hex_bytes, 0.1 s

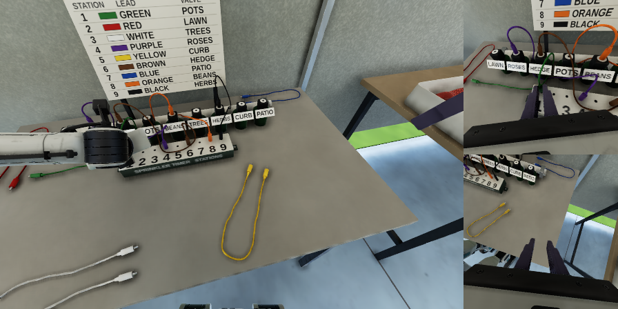R 368 224 278, -15 94 31, 90 0 43, 32. L -310 417 374, -38 70 61, 85 0 53, 11. Base. Head 0 50. Camera 493, 0 76 64, 100 0 0

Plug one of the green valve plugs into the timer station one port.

800800800800800800BF37D67F8823800800800FFF800800800800800
